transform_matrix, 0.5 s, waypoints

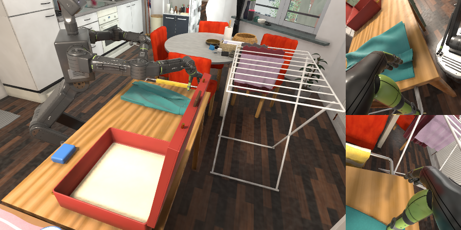R 706 -240 74, 0 0 -100, 89 46 0, 96, tips 15 -12 123, 21 106 124, 4 106 125, -12 107 121, -28 104 102. L 417 98 74, 0 -1 -100, 42 91 -1, 96, tips 15 12 123, 21 -106 124, 4 -106 125, -13 -107 121, -28 -103 103. Base. Camera 174 -1350 724, 27 76 -59, 95 -31 3
right matrix: -0.462 0.887 0.001 0.706 0.887 0.462 0.004 -0.240 0.003 0.003 -1.000 0.074; gripper: 0.096; thumb: 0.015 -0.012 0.123; index: 0.021 0.106 0.124; middle: 0.004 0.106 0.125; ring: -0.012 0.107 0.121; little: -0.028 0.104 0.102
left matrix: -0.906 0.423 -0.004 0.417 0.423 0.906 -0.005 0.098 0.001 -0.006 -1.000 0.074; gripper: 0.096; thumb: 0.015 0.012 0.123; index: 0.021 -0.106 0.124; middle: 0.004 -0.106 0.125; ring: -0.013 -0.107 0.121; little: -0.028 -0.103 0.103
base: 0.000 0.000 0.000

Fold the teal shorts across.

right matrix: -0.618 0.720 0.318 0.646 0.787 0.563 0.254 -0.261 0.004 0.406 -0.914 0.099; index: 0.021 0.106 0.125; ring: -0.012 0.106 0.122
left matrix: -0.872 0.454 0.182 0.397 0.490 0.812 0.319 0.026 -0.003 0.367 -0.930 0.093; index: 0.021 -0.107 0.124; middle: 0.004 -0.107 0.125; little: -0.028 -0.105 0.103
